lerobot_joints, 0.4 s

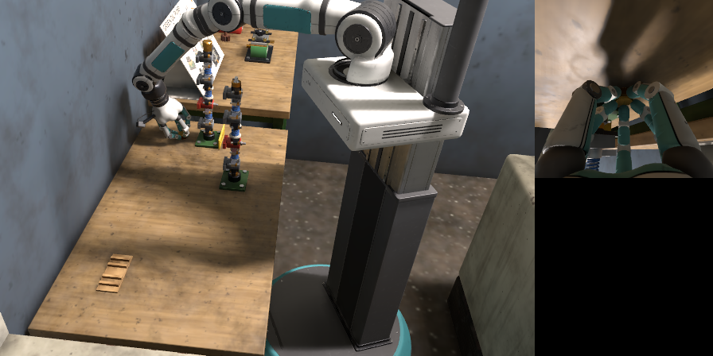R joints 43 86 51 -26 58 104, 440 -481 24, -41 -12 -91, -57 -74 36, 21, tips 0 -21 146, 19 -6 146, 11 15 147, -9 13 146, -18 -6 146. Torso joints 852. Base. Camera 618 1004 937, -26 -76 -60, -96 28 6
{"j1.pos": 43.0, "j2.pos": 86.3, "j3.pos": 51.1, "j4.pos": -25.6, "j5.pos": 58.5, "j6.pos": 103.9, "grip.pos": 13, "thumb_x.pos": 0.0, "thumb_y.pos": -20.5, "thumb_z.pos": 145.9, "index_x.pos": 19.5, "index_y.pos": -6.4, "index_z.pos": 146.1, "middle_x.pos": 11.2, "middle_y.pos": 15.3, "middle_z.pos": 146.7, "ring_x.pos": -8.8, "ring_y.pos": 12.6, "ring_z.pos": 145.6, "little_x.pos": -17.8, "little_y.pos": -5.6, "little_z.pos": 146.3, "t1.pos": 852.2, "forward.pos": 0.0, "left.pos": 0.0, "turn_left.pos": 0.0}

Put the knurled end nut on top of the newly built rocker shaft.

{"j1.pos": 38.7, "j2.pos": 83.9, "j3.pos": 56.3, "j4.pos": -24.5, "j5.pos": 57.0, "j6.pos": 108.2, "grip.pos": 4, "thumb_x.pos": 0.0, "thumb_y.pos": -17.3, "thumb_z.pos": 144.3, "index_x.pos": 13.9, "index_y.pos": -4.0, "index_z.pos": 143.6, "middle_x.pos": 8.1, "middle_y.pos": 9.9, "middle_z.pos": 143.8, "ring_x.pos": -7.4, "ring_y.pos": 9.6, "ring_z.pos": 144.1, "little_x.pos": -11.5, "little_y.pos": -4.7, "little_z.pos": 143.3, "t1.pos": 852.1, "forward.pos": 0.0, "left.pos": 0.0, "turn_left.pos": 0.0}
